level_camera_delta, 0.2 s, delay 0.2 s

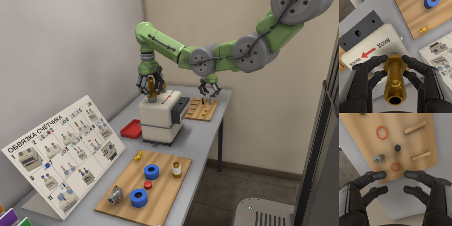R 205 626 1392, 0 100 0, -75 0 66, 33, tips 18 -25 130, 18 24 131, -18 24 130, -18 -24 131. L -111 420 1011, -1 100 0, -81 -1 -59, 28, tips 19 20 145, 18 -23 146, -18 -21 145, -18 21 145. Base. Camera 1370, -3 46 89, 100 7 0

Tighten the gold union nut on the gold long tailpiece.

R500500500500500500501t500500500i500500500m500500500r500500500 L502499499500599500485t500481492i500533485m500530486r500471487 B500500500
